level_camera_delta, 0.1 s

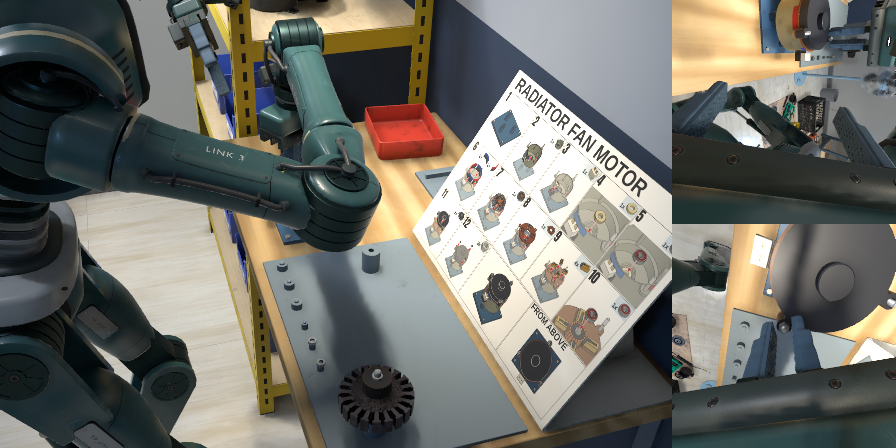R -49 588 967, 1 100 1, 68 -1 73, 17. L -202 532 1204, 40 59 -70, -5 -75 -66, 110. Base. Camera 711, 0 57 82, 100 -1 0

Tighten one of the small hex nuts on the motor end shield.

R500500500500472500500 B500500500
